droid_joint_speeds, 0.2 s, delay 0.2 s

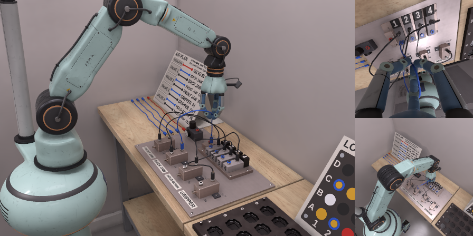R joints 15 29 89 -4 63 134, 498 -155 201, -10 -6 -99, -83 -54 11, 4, tips 0 -15 148, 7 4 146, -7 4 146. Torso joints 318. Camera -279 -1015 755, 53 73 -44, 81 -59 -2

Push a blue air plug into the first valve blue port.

[0.00, 0.02, -0.02, 0.00, 0.00, 0.00, 0.98, 0.000, 0.000, 0.000, 0.000, 0.000, 0.000, 0.000, 0.000, 0.000, 0.000]
